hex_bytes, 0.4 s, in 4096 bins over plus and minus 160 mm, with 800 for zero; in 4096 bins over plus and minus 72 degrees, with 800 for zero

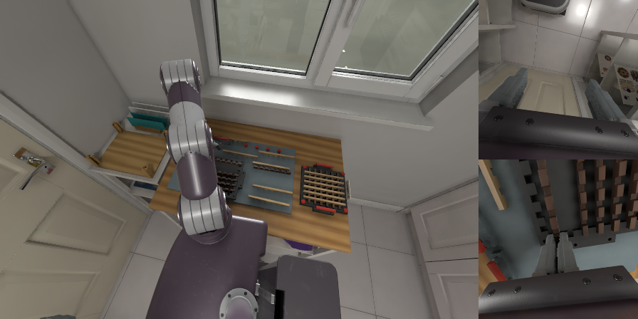R -161 771 499, 0 100 0, -21 1 -98, 8. L -463 641 -148, 0 100 0, -18 0 -98, 94. Base. Head -80 58. Camera 845, 0 85 53, 100 0 0

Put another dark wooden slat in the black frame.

7B88D986D8048057F2FFF7FC7FF802800800800000800800800800800
